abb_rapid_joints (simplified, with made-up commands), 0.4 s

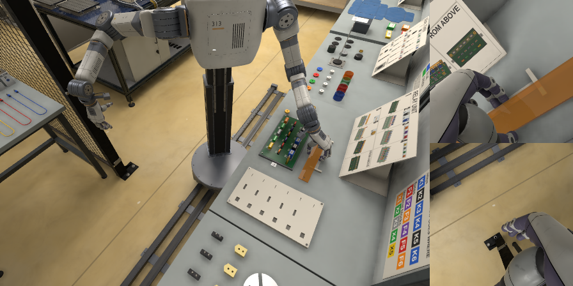R joints 107 134 -129 102 71 -75 -4, 62 -582 102, -66 24 -71, 67 -24 -71, 96, tips 15 -12 123, 21 106 124, 4 106 125, -13 107 122, -28 104 102. L joints -11 26 -7 109 -9 -76 65, 427 365 22, 0 0 -100, -69 -73 0, 41, tips 15 -17 124, 24 -73 126, 6 -73 125, -10 -41 66, -21 -39 59. Torso joints 820. Base. Camera 984 -191 910, -62 9 -78, 17 99 -2
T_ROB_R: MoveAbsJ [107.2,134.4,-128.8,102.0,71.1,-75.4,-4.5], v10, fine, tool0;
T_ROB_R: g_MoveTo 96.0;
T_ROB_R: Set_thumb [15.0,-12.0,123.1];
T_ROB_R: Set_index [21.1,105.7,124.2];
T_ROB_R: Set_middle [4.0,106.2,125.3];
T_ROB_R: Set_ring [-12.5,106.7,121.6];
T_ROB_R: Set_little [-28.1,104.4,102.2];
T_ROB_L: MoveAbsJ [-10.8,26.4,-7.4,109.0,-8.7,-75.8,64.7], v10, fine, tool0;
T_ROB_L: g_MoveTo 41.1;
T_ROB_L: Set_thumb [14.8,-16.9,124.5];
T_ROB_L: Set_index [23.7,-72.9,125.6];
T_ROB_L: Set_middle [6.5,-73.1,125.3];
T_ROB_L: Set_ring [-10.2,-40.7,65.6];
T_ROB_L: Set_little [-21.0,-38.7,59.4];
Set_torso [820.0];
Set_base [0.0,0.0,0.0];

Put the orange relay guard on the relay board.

T_ROB_R: Set_thumb [14.9,-11.9,123.1];
T_ROB_L: MoveAbsJ [-10.9,26.9,-6.7,111.4,-7.8,-78.0,63.9], v40, fine, tool0;
T_ROB_L: g_MoveTo 24.4;
T_ROB_L: Set_thumb [15.8,-33.2,121.6];
T_ROB_L: Set_index [22.7,-65.2,123.5];
T_ROB_L: Set_middle [5.6,-65.2,123.0];
T_ROB_L: Set_ring [-10.1,-40.7,60.6];
T_ROB_L: Set_little [-20.0,-38.7,56.0];
Set_base [0.1,-0.1,0.0];
